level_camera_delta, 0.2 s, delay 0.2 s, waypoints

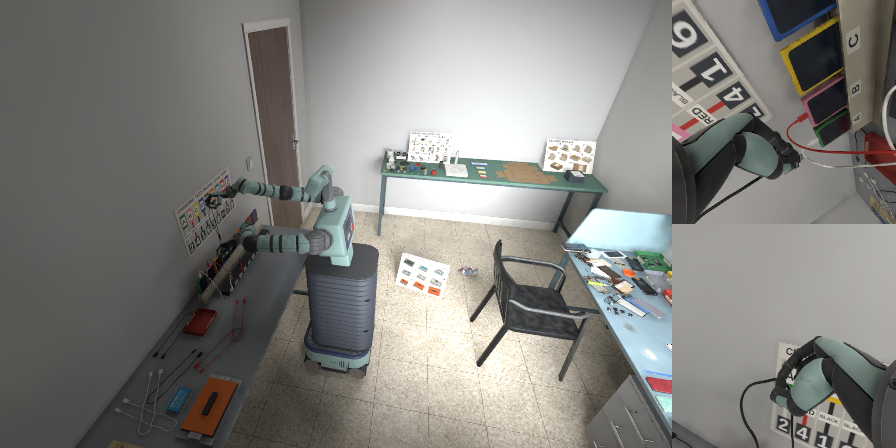R -644 851 1427, -38 66 -64, -92 -34 20, 0, tips 15 32 91, 16 43 92, 6 37 54. L -642 1146 1413, -20 31 -93, 98 0 -21, 0, tips 13 -31 104, 19 -39 105, 3 -46 106. Base. Camera 2147, -1 55 83, 100 1 0

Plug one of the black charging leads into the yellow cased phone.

R500500499500500499501t500505497i500496498m500500501 L500500500500501500530t500513501i501479502m501486500 B500500500
